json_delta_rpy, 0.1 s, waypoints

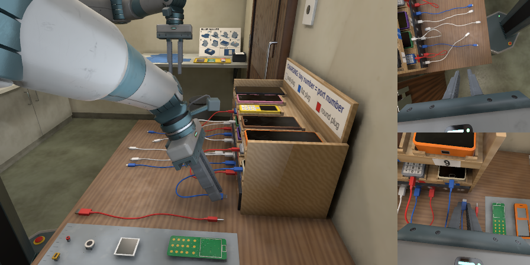R 641 -293 41, 41 -15 -90, -33 -94 1, 15. L 605 228 209, -5 -20 -98, -96 26 0, 24. Camera 524 -717 416, 16 88 -45, 98 -18 0

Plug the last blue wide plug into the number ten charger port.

{"right": {"position": {"x": 22.0, "y": 6.0, "z": -7.1}, "rotation": {"roll": 0.3, "pitch": 0.1, "yaw": 4.0}, "grip": 0.00}, "left": {"position": {"x": 0.1, "y": 0.4, "z": -0.1}}}
